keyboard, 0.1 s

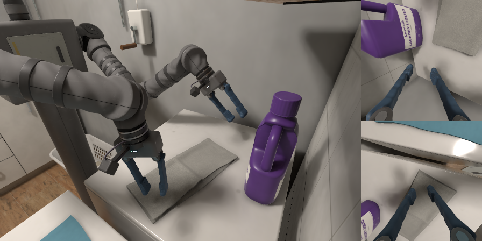R -82 388 315, 15 99 -6, -97 16 21, 33. L 186 315 561, 60 73 -32, -42 63 65, 50. Camera 1303, -2 51 86, 100 3 0

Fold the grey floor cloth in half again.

R> a3 w1 k2 q3
